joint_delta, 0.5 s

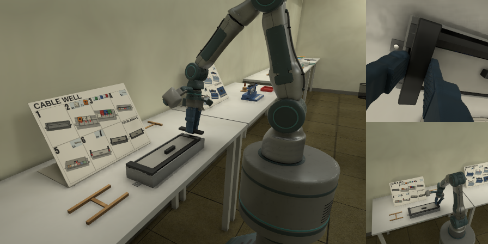R joints -17 10 132 19 39 -11, 376 159 82, -5 20 -98, -22 95 21, 25. Torso joints 26. Base. Camera -299 871 469, 67 -66 -34, -70 -71 0

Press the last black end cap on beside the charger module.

R507506503502493490485 B500500500
